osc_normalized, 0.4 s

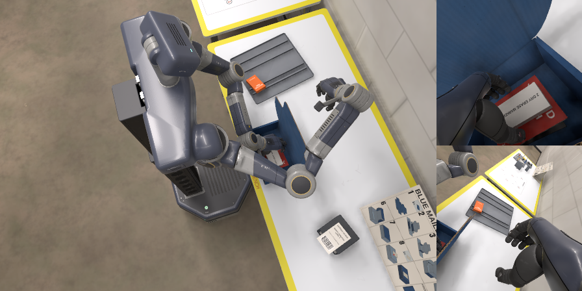R 525 -133 1215, 0 -2 -100, 0 100 -2, 49, tips 15 14 124, 21 77 125, 4 78 126, -12 79 122, -30 92 108. L 338 -152 851, -2 -2 -100, -100 -2 2, 76, tips 15 -3 124, 21 -91 125, 4 -95 125, -12 -92 122, -28 -93 108. Base. Camera 108 -586 2353, 0 34 -94, 95 -29 -10

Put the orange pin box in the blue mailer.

[0.000, 0.000, 0.000, 0.000, 0.000, 0.000, -0.03, 0.000, 0.000, 0.000, 0.000, 0.000, 0.000, 0.000, 0.000, 0.000, 0.000, 0.000, 0.000, 0.000, 0.000, 0.000, -0.059, 0.319, 0.438, 0.000, 0.000, 0.000, -0.66, 0.000, 0.000, 0.000, 0.000, 0.000, 0.000, 0.000, 0.024, 0.000, 0.000, 0.000, 0.000, 0.000, 0.000, 0.000, 0.000, 0.000, 0.000]
